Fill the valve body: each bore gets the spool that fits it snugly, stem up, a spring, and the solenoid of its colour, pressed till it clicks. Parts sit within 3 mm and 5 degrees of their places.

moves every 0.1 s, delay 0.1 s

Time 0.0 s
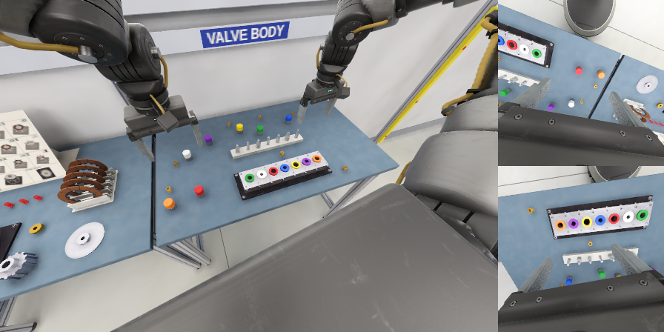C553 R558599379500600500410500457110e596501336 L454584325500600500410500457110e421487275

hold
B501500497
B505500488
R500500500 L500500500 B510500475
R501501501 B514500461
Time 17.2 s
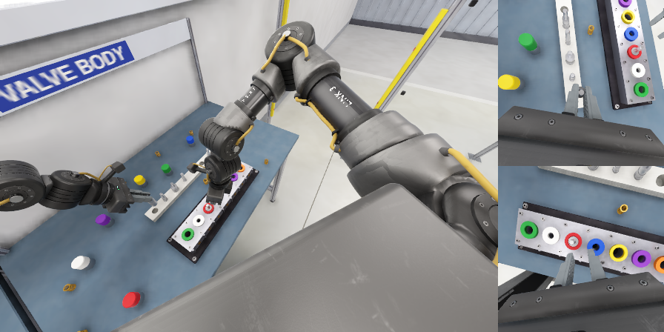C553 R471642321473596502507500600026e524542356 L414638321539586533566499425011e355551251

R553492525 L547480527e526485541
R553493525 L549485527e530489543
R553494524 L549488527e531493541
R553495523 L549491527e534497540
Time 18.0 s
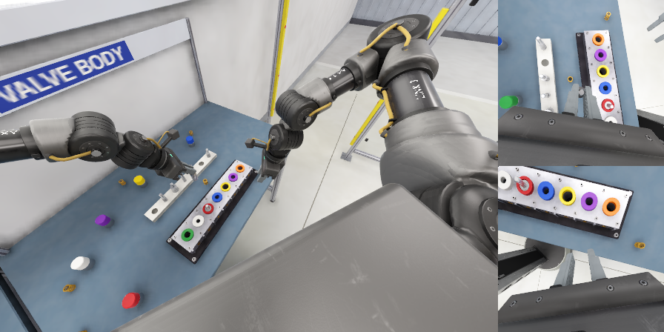C553 R513637341473596502507500600026e579540359 L452629342539586533565499424011e378544282

R551497523e564511473 L550501528e545505530
R546498521e555514473 L549503527e547505527
R538499517 L549506527
R525499512 L548509527
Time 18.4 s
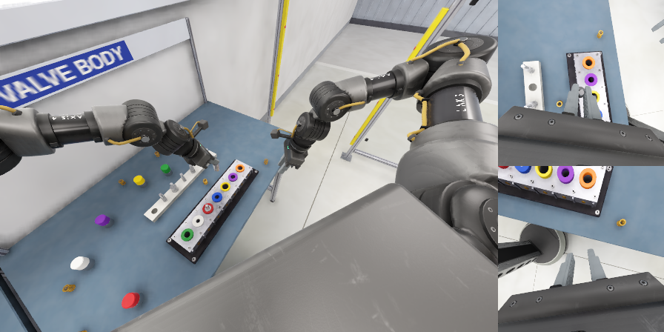C553 R533636350473596502507500600026e606544349 L471629354539586533565499424011e396545295

R511499506 L545513526
L538517522
L526520515
L514518508
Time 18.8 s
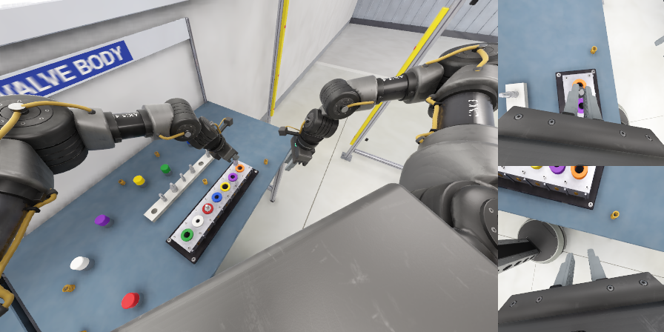C553 R537636352473596502507500600026e612546344 L488635364539586533565499424011e415551302

L505512503
L500506500
hold
hold
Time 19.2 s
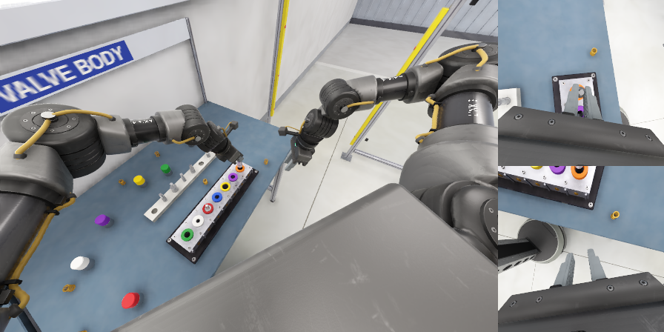C553 R537636352473596502507500600026e612546345 L491639365539586533565500424011e421555304

hold
L500505500
L499509500
R500500500 L499513499
L499513500
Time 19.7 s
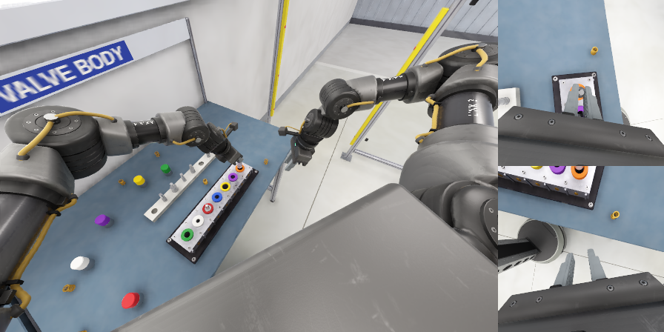C553 R537636352473596502507500600026e612546345 L491641365539586533565500424011e421557304

L500514499
L499514500
L499514500
L499514500
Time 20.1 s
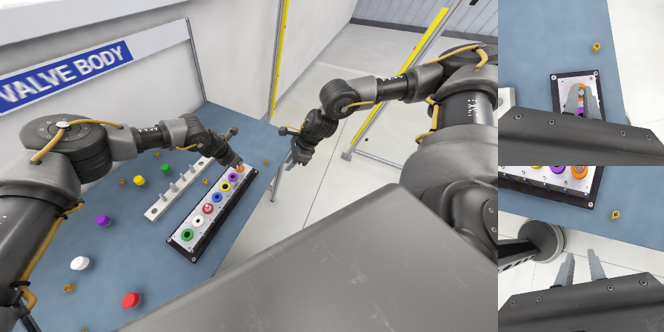C553 R537636352473596502507500600026e612546345 L491647365539586533565500424011e421561304

L499514500
L499513500
L499508500
hold
